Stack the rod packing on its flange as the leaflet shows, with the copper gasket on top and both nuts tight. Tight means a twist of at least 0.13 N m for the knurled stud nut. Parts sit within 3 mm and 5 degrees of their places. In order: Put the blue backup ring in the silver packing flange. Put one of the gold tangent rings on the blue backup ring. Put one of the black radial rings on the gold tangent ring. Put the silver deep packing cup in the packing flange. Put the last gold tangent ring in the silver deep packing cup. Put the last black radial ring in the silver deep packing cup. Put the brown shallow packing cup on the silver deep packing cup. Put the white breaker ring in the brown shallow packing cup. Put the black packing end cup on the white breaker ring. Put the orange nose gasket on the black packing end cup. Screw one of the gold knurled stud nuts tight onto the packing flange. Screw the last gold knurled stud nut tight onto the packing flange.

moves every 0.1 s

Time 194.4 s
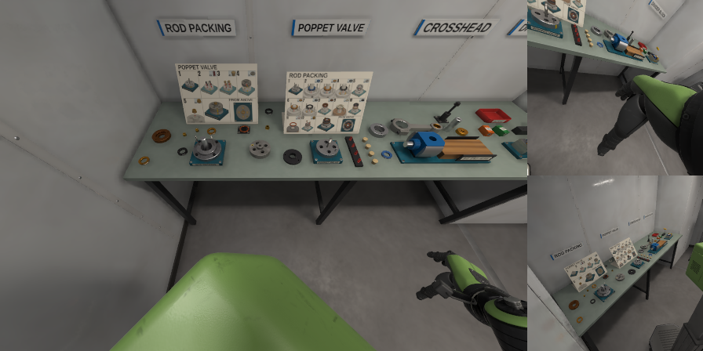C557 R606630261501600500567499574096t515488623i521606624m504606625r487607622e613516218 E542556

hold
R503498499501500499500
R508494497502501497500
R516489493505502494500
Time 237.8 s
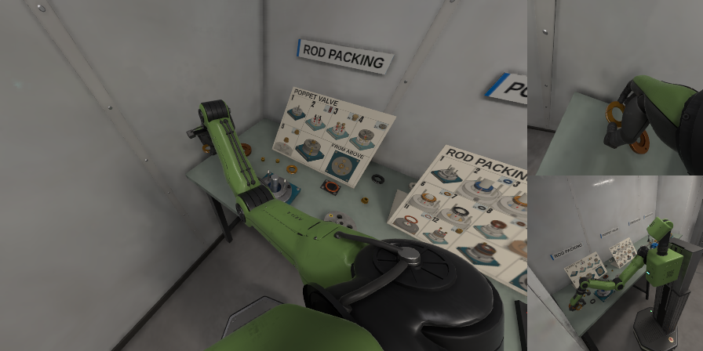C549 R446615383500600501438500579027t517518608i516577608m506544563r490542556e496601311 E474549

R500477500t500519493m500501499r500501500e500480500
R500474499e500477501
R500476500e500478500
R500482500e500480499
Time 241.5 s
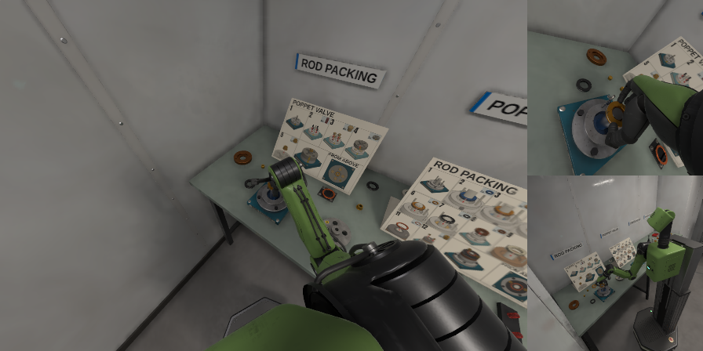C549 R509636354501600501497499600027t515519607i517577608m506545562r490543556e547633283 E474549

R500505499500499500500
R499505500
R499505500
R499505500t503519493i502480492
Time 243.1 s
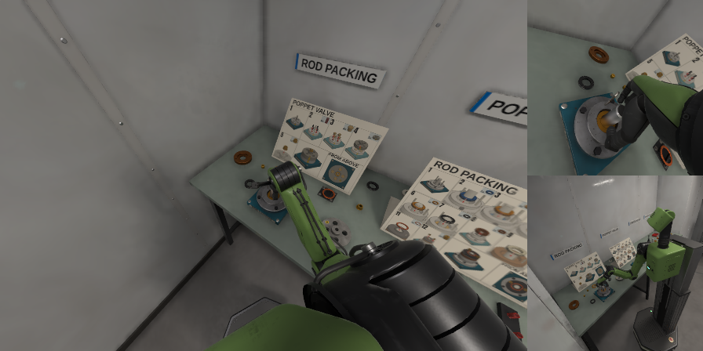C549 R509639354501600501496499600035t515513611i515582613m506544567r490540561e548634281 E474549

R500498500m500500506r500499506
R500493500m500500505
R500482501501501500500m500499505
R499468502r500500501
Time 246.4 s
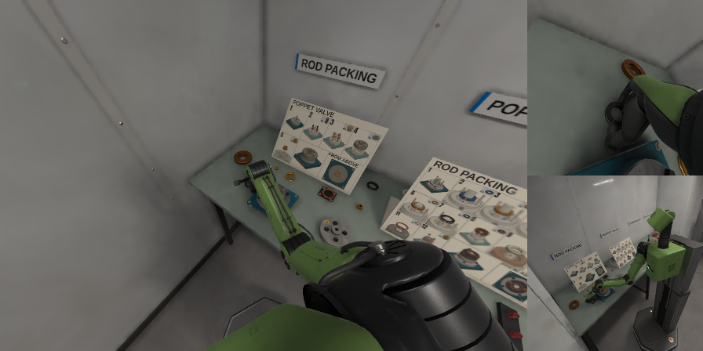C549 R483663378500600501469499595029t516516607i516578608m506543574r490540566e526630291 E474549

Rt501500500i500500501
Rt500502501i500497501m500500498r500500499
Rt500504500i500496500m500500497r500500497
Rt500504500m500500497
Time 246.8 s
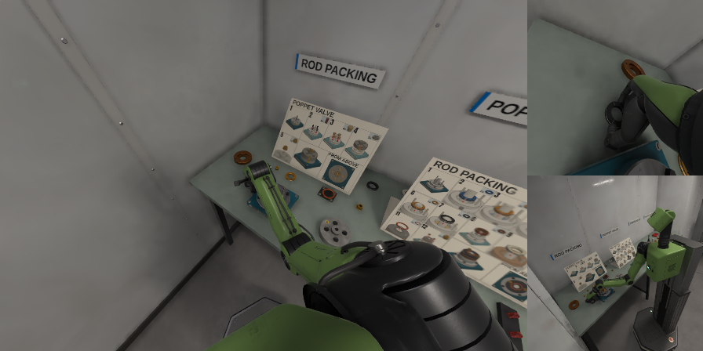C549 R483662378500600502469498595029t516517607i516578608m506543572r490540564e526630291 E474549

Rt501505499i501495498m500500497r500500497
Rt501507499i501493498m500500497r500500497
Rt501513497i502487496m500500497
Rt502519495i503482493m500500497r500501497
R500499500t502519495i503482493m500500497r500501497
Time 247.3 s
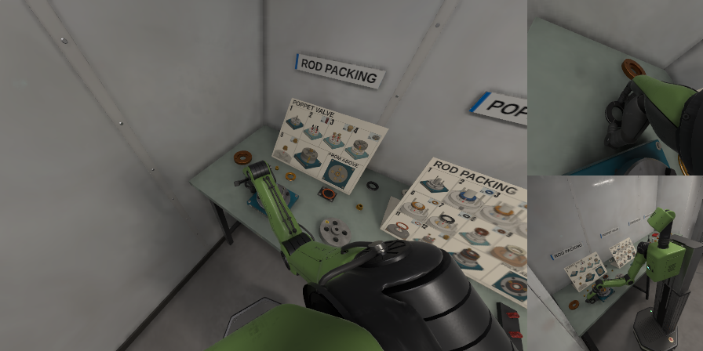C549 R483663378500600501469499595027t516518607i516577607m506543568r490540560e526630291 E474549

R500493501t502520494i503480493m500500497
R499480502m500500497r500501498
R500465503
R503453503501501500500m500501498r500501499
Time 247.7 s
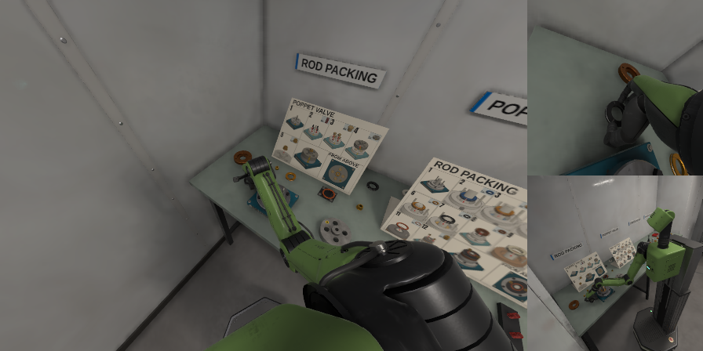C549 R483658378500600501469499595027t517519607i516577608m506544565r490541557e526629292 E474549

R507447501500503500500
R514447494500505500500t500519493r500501499
R521450486500507500500
R529457476501509500500
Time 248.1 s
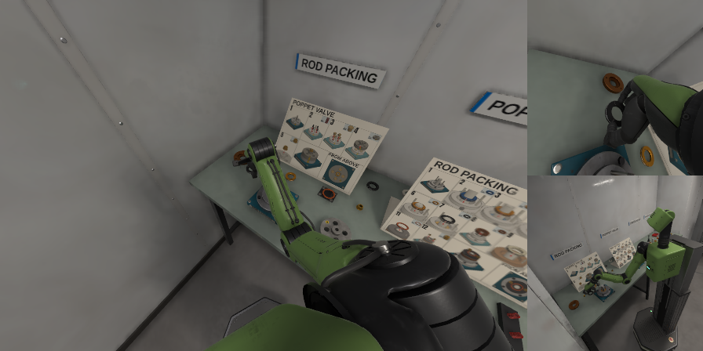C549 R489634376501600502475498597027t517519607i516577608m506545563r490543556e527626298 E474549

R535466468501510500500
R538481462501511500500
R537493460500512500500
R531508465499510500500
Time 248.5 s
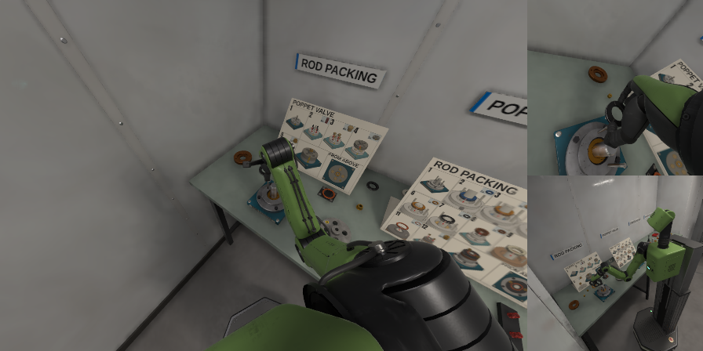C549 R503625362500600504491496599027t517519607i516577608m506545563r490543556e539629294 E474549

R523517473498507499500
R513520484497504499500
R505515493497502500500
R500508499498501500500
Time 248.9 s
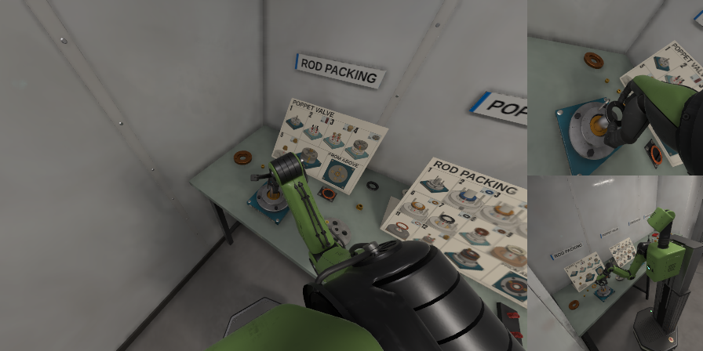C549 R510631354501600502498498600027t517519607i516577608m506545563r490543556e546632286 E474549

R499503500
hold
hold
R500501499
R499503499500499500500
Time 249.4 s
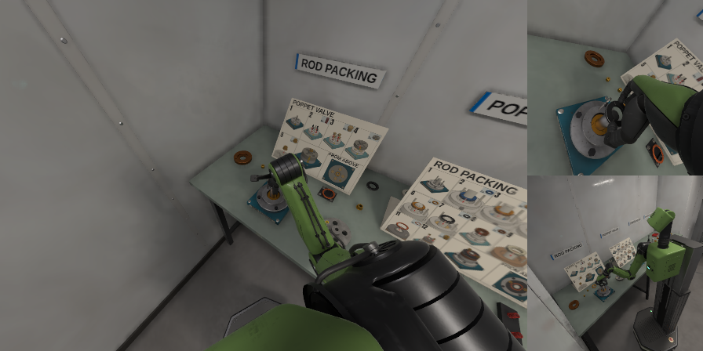C549 R509632354501600501498499600027t517519607i516577608m506545563r490543556e546632286 E474549

R498505499
R498505500500499500500
R499505500
R500505500
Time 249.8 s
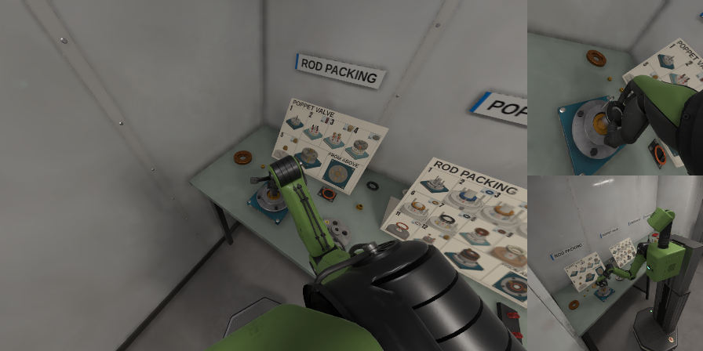C549 R509634354501600501496499600027t517519607i516577608m506545563r490543556e546633284 E474549

R500505500
R500506500
R500507500500499500500
R500507500
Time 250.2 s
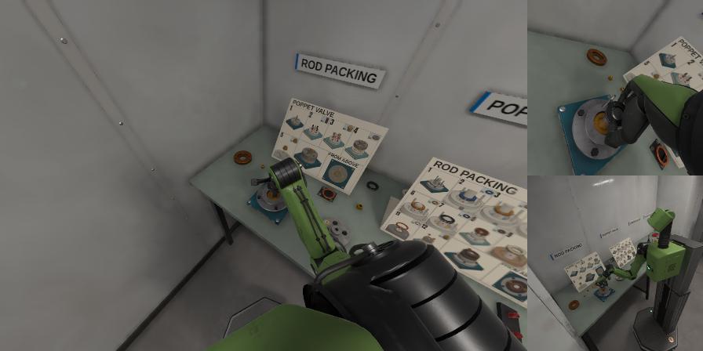C549 R509636354501600501496499600027t516519607i516578608m506545563r490543556e547633283 E474549

R499506499
R499506499
R499505500
R499505500
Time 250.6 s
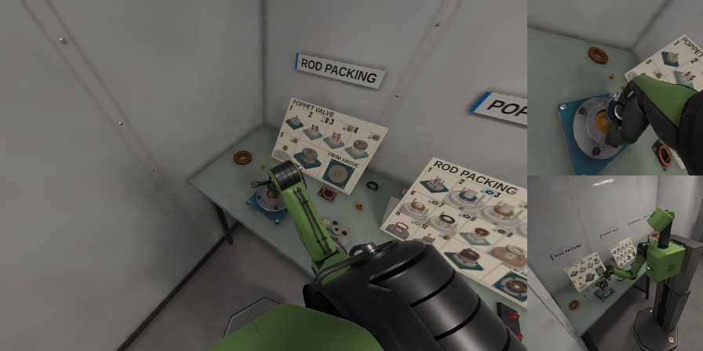C549 R509638354501600501496499600026t515520607i516578608m506545563r490543556e547633282 E474549

R499504500
hold
hold
hold
hold
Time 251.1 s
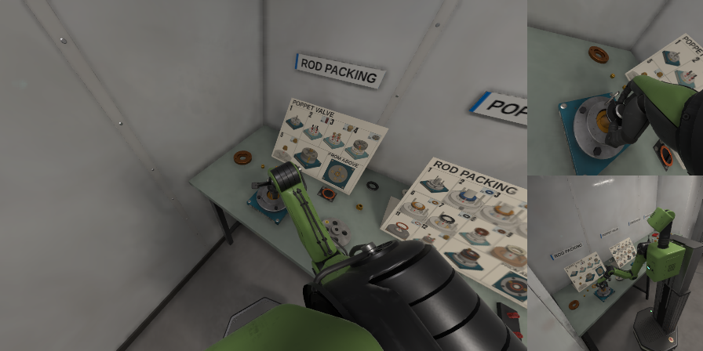C549 R509639354501600501495499600026t515520606i516578608m506545563r490543556e548634281 E474549

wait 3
Rt501511497i502487496
Rt500502500i500497500
Rt499499500i499501502
Rt500498501i499502505
Rt500497503i500502506
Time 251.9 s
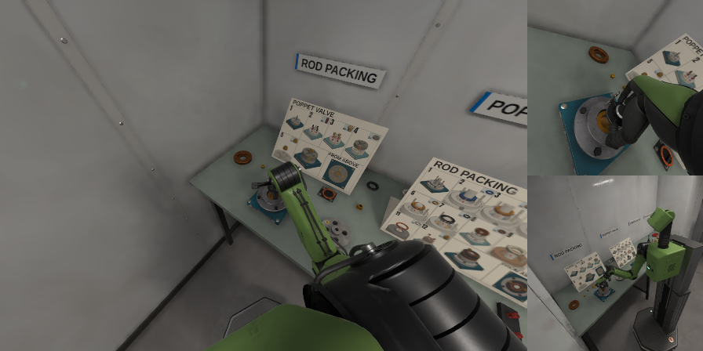C549 R509639354501600501496499600029t514518607i515580611m506545563r490543556e548634281 E474549

Ri500502504
Rt500496504m500500502r500499502
Ri500500498m500499506r500499505
R500498500r500499505
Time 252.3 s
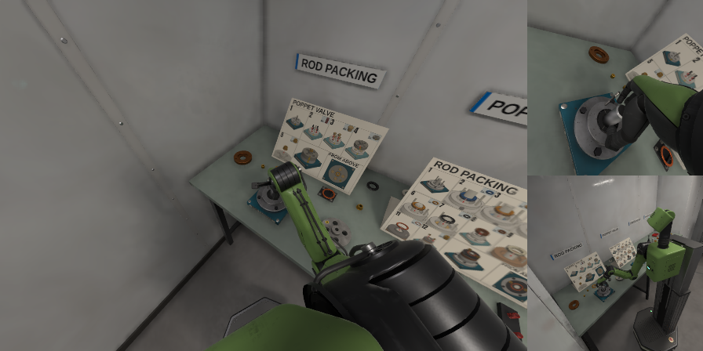C549 R509640354501600501495499600034t514514611i515582615m506544564r490542557e548634281 E474549

R500495500m500500503r500499504
R500488500t500499500m500500503
R500476499500501500500m500500504r500499503
R500470493m500500504r500499503
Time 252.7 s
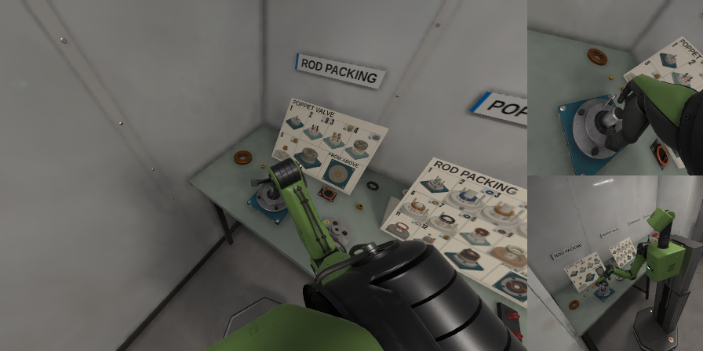C549 R509636354501600501496499600035t514513612i515581613m506544570r490541562e547633284 E474549

R500474481501499500500t501499500m500500503r500500503
R501483473502496500500r500500502
R501490476
R501495485501498500500
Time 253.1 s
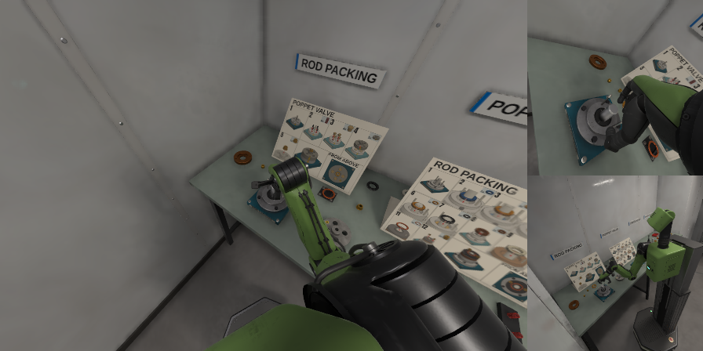C549 R509626346501600503493497600035t515512612i515581612m506543574r490540566e546633284 E474549

R500498494500499500500
R499500498
hold
hold
